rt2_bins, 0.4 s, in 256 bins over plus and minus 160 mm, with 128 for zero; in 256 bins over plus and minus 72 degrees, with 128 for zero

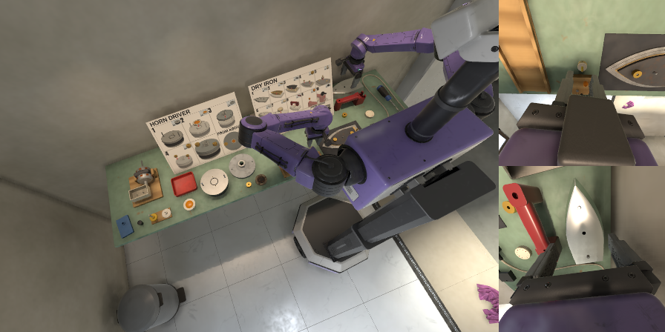R 591 -296 100, 0 0 -100, 100 -7 0, 94. L 350 59 76, 0 0 -100, -24 -97 0, 33. Base. Camera -103 511 1108, 42 -11 -90, -42 -90 -9

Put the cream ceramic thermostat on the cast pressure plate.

0 128 128 128 128 128 128 0 129 127 116 128 128 128 147 128 128 128
